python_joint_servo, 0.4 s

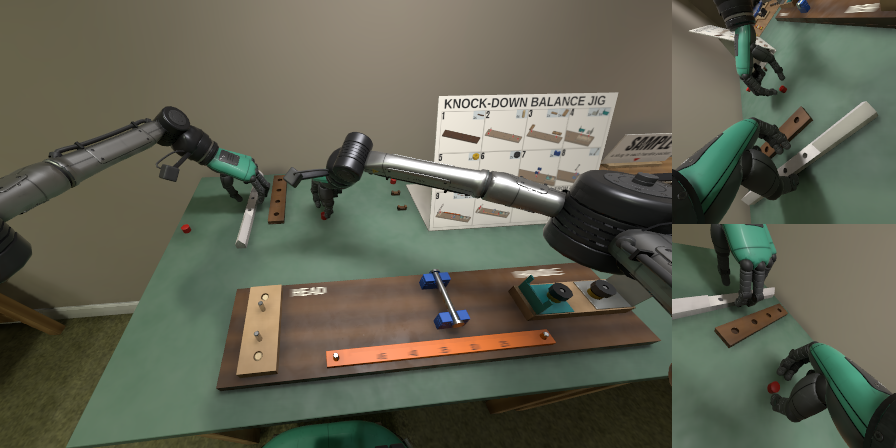R joints 86 30 -86 90 -128 61 -130, 594 -23 35, 0 0 -100, 95 31 0, 28, tips 15 26 124, 24 69 125, 7 69 125, -10 40 66, -21 39 59. L joints 90 31 -88 49 121 -68 -86, 648 169 37, 17 0 -98, 2 100 0, 38, tips 15 -21 125, 23 -73 126, 7 -73 126, -10 -40 66, -21 -39 60. Torso joints 236. Base. Head -5 38. Camera 144 -8 438, 70 -7 -72, -9 -100 1
right.servo_j([1.493, 0.518, -1.504, 1.574, -2.238, 1.073, -2.267])
right.gripper.move(0.028)
right.move_thumb(0.015, 0.026, 0.124)
right.move_index(0.024, 0.069, 0.125)
right.move_middle(0.007, 0.069, 0.125)
right.move_ring(-0.010, 0.040, 0.066)
right.move_little(-0.021, 0.039, 0.059)
left.servo_j([1.566, 0.538, -1.527, 0.849, 2.116, -1.181, -1.497])
left.gripper.move(0.038)
left.move_thumb(0.015, -0.021, 0.125)
left.move_index(0.023, -0.073, 0.126)
left.move_middle(0.007, -0.073, 0.126)
left.move_ring(-0.010, -0.040, 0.066)
left.move_little(-0.021, -0.039, 0.060)
torso.move(0.236)
base.move(0.000, 0.000, 0.000)
head.move(-0.088, 0.662)

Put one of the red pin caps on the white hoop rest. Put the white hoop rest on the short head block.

right.servo_j([1.494, 0.505, -1.539, 1.549, -2.238, 1.046, -2.259])
right.gripper.move(0.026)
right.move_thumb(0.015, 0.030, 0.124)
right.move_index(0.024, 0.067, 0.125)
right.move_middle(0.007, 0.067, 0.125)
right.move_ring(-0.010, 0.040, 0.065)
left.servo_j([1.561, 0.531, -1.568, 0.828, 2.163, -1.158, -1.534])
left.gripper.move(0.036)
left.move_index(0.023, -0.072, 0.126)
left.move_middle(0.007, -0.072, 0.126)
left.move_little(-0.021, -0.039, 0.059)
torso.move(0.234)
